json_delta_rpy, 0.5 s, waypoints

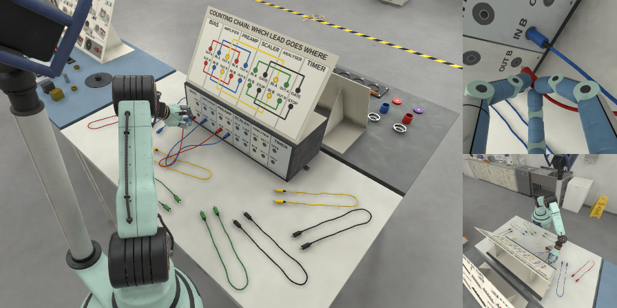R 516 455 68, 72 -2 -70, -70 2 -72, 8, tips 0 -20 147, 7 -2 140, -7 -2 141. Base. Camera -130 -355 925, 52 46 -72, 66 -75 0

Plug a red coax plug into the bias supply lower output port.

{"arm": {"position": {"x": 14.4, "y": 2.8, "z": -4.8}, "rotation": {"roll": -0.3, "pitch": -3.7, "yaw": 0.0}, "grip": 0.09, "thumb": {"thumb_x": 0.0, "thumb_y": 0.6, "thumb_z": -0.1}, "index": {"index_x": -18.9, "index_y": -2.4, "index_z": -11.9}, "middle": {"middle_x": 18.0, "middle_y": -2.4, "middle_z": -11.9}}, "base": {"forward": 0.2, "left": 0.0, "turn_left": 0.0}}
